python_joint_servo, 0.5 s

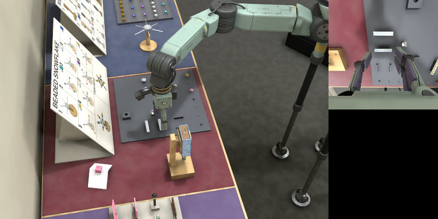R joints 17 92 -83 67 -90 97 50, 837 179 46, 0 0 -100, 0 -100 0, 60. Torso joints 617. Base. Camera 980 1059 1110, -11 -65 -75, -98 17 0
arm.servo_j([0.299, 1.613, -1.454, 1.168, -1.577, 1.692, 0.873])
arm.gripper.move(0.060)
torso.move(0.617)
base.move(0.000, 0.000, 0.000)

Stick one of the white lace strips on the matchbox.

arm.servo_j([0.301, 1.591, -1.470, 1.173, -1.591, 1.669, 0.874])
